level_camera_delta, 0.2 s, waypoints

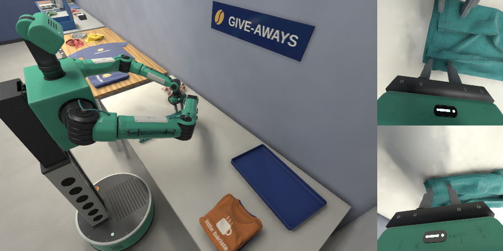R -9 919 1026, -12 97 19, -84 0 -54, 38. L -71 918 1135, 12 97 -19, -85 0 -53, 38. Base. Camera 950, 0 69 73, 100 0 0

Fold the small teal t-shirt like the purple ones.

R501501499 L500502500
